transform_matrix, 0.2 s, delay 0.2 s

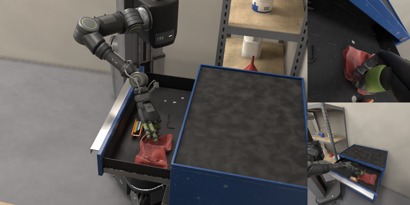R 498 -303 867, 1 -10 -99, 100 0 1, 0, tips 18 50 111, 25 64 113, 7 62 115, -18 132 87, -40 113 77. Camera 1634 -1031 1976, -68 44 -58, 53 85 2
matrix: 0.003 1.000 0.009 0.498 0.995 -0.002 -0.103 -0.303 -0.102 0.010 -0.995 0.867; gripper: 0.000; thumb: 0.018 0.050 0.111; index: 0.025 0.064 0.113; middle: 0.007 0.062 0.115; ring: -0.018 0.132 0.087; little: -0.040 0.113 0.077

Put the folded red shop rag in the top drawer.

matrix: 0.002 1.000 0.005 0.483 0.994 -0.001 -0.109 -0.293 -0.109 0.006 -0.994 0.866; thumb: 0.022 0.066 0.102; index: 0.024 0.051 0.109; middle: 0.006 0.051 0.110; ring: -0.019 0.132 0.088; little: -0.040 0.112 0.078
